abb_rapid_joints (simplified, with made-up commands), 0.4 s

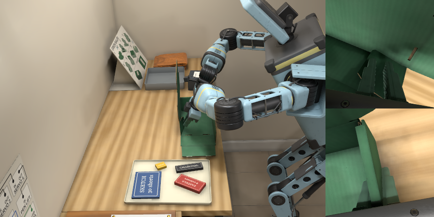R joints 119 23 -102 103 -117 70 -103, 549 -49 21, 39 8 -92, 17 -98 -1, 9. L joints 123 43 -104 116 -120 60 -87, 546 142 50, 46 -19 -87, -12 95 -27, 14. Torso joints 362. Base. Camera 266 1580 970, 23 -84 -50, -97 -22 -7
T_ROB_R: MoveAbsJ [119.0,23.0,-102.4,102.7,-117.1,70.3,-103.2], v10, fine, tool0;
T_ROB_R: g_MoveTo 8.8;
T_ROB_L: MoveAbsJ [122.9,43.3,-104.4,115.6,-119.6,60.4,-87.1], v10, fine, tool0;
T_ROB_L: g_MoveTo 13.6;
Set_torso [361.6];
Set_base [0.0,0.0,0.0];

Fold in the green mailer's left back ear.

T_ROB_R: MoveAbsJ [117.3,22.9,-103.9,102.0,-120.2,68.9,-102.2], v30, fine, tool0;
T_ROB_R: g_MoveTo 0.0;
T_ROB_L: MoveAbsJ [124.5,56.6,-100.7,126.0,-114.6,54.6,-90.9], v200, fine, tool0;
Set_base [0.2,0.1,0.0];
